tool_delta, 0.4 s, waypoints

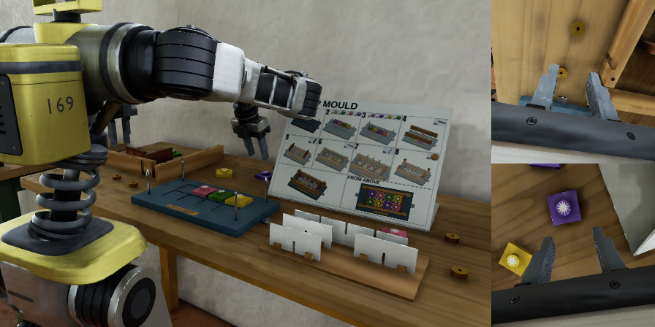R 38 297 1103, 25 93 25, 71 0 -71, 48. L -379 260 1105, 0 100 0, 56 0 83, 36. Base. Camera 1233, 0 29 96, 100 0 0

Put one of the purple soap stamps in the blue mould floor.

R519488527499504502500 L511500502 B500500500
